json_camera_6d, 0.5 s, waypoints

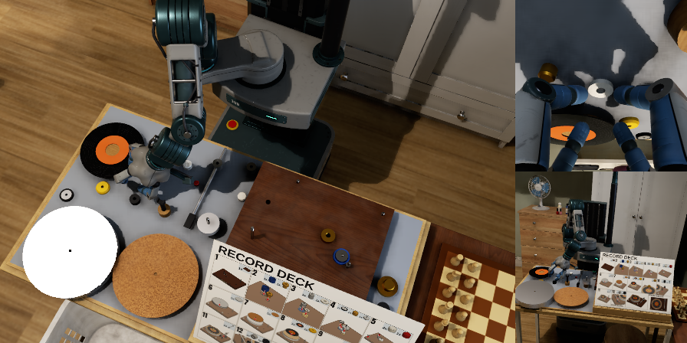R -316 11 1392, -49 25 84, -79 27 -54, 51, tips 0 -35 157, 34 0 157, 0 35 157, -35 0 157. Base. Camera 2053, 1 -45 -89
{"arm": {"position": [-0.316, 0.011, 1.392], "rotation": [0.364, 0.929, -0.067, -0.795, 0.272, -0.543], "gripper": 0.051, "thumb": [0.000, -0.035, 0.157], "index": [0.034, 0.000, 0.157], "middle": [0.000, 0.035, 0.157], "ring": [-0.035, 0.000, 0.157]}, "base": [0.000, 0.000, 0.000]}

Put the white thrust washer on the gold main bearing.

{"arm": {"position": [-0.315, 0.001, 1.372], "rotation": [0.364, 0.929, -0.068, -0.795, 0.272, -0.542], "gripper": 0.068, "thumb": [0.000, -0.046, 0.158], "index": [0.043, 0.000, 0.158], "middle": [0.000, 0.040, 0.157], "ring": [-0.040, 0.000, 0.158]}, "base": [0.000, 0.000, 0.000]}
